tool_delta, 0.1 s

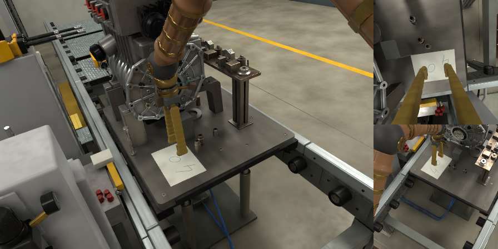R -110 635 776, 0 100 0, 44 0 -90, 62. Camera 1327, -7 58 81, 99 12 0

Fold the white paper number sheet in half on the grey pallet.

R499500506500500500500
